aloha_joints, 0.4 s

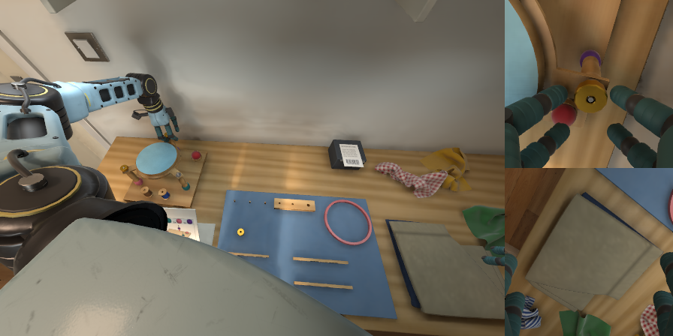R joints 86 94 -89 113 89 -87 -41, 377 -440 282, 0 0 -100, 50 87 1, 112, tips 19 -66 131, 19 66 131, -19 66 131, -19 -66 131. L joints 70 77 -96 65 101 -64 -160, 424 575 139, 4 -6 -100, 82 58 0, 33, tips 19 25 131, 19 -25 131, -19 -25 131, -19 24 131. Torso joints 810. Base. Head 29 57. Camera 113 32 717, 47 26 -84, 48 -88 0
[1.216, 1.344, -1.673, 1.131, 1.769, -1.111, -2.793, 0.30, 0.019, 0.025, 0.131, 0.019, -0.025, 0.131, -0.019, -0.025, 0.131, -0.019, 0.024, 0.131, 1.500, 1.643, -1.550, 1.971, 1.557, -1.517, -0.723, 1.00, 0.019, -0.066, 0.131, 0.019, 0.066, 0.131, -0.019, 0.066, 0.131, -0.019, -0.066, 0.131, 0.810, 0.000, 0.000, 0.000, 0.500, 1.000]

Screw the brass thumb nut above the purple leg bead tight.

[1.218, 1.337, -1.674, 1.119, 1.749, -1.077, -2.300, 0.30, 0.019, 0.025, 0.131, 0.019, -0.025, 0.131, -0.019, -0.024, 0.131, -0.019, 0.024, 0.131, 1.500, 1.640, -1.550, 1.968, 1.558, -1.518, -0.722, 1.00, 0.019, -0.066, 0.131, 0.019, 0.066, 0.131, -0.019, 0.066, 0.131, -0.019, -0.066, 0.131, 0.810, 0.000, 0.000, 0.000, 0.499, 0.998]
